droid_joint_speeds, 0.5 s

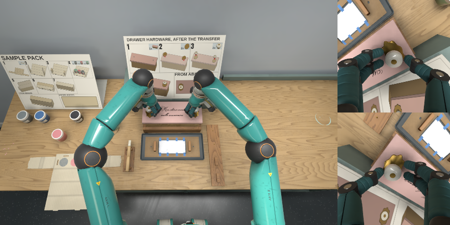R joints 136 34 -77 47 101 -104 -87, 630 -42 160, 0 0 -100, -66 75 0, 36, tips 0 -27 145, 12 26 147, -12 26 147. L joints 148 51 -109 60 -56 91 87, 633 168 160, 0 0 -100, 60 80 0, 37, tips 0 28 145, 12 -26 147, -12 -26 146. Torso joints 333. Base. Camera 248 78 956, 42 0 -91, 0 -100 0

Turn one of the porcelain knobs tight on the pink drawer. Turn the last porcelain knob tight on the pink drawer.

[-0.04, -0.02, 0.11, -0.02, -0.09, -0.05, -2.15, 0.77, 0.000, -0.002, 0.000, 0.000, -0.012, 0.001, 0.000, -0.011, 0.000, 0.11, -0.04, -0.26, 0.00, 0.19, -0.10, 2.08, 0.79, 0.000, -0.012, 0.000, 0.000, 0.012, 0.000, 0.000, 0.008, 0.000, 0.000, 0.000, 0.000, 0.000]
